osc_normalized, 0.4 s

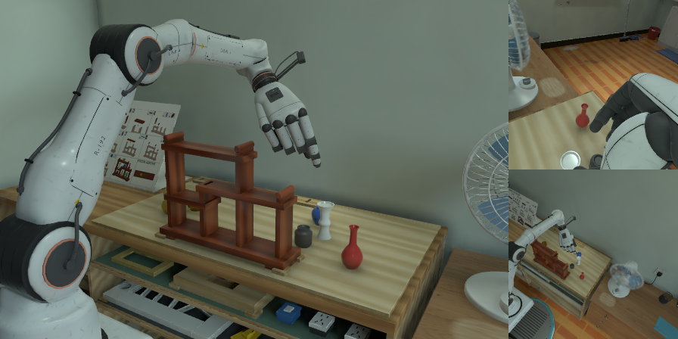R 653 -173 213, 25 -35 -90, -79 -61 2, 36, tips 22 26 177, 22 106 178, 9 62 106, -14 57 94, -30 55 85. Base. Camera -297 -606 475, 82 51 -28, 53 -85 0

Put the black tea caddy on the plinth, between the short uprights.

[-0.003, 0.119, -0.249, -0.125, -0.096, -0.433, 0.49, 0.000, 0.000, 0.000, 0.000, 0.000, 0.000, 0.000, 0.000, 0.000, 0.000, 0.000, 0.000, 0.000, 0.000, 0.000, 0.000, 0.000, 0.000]
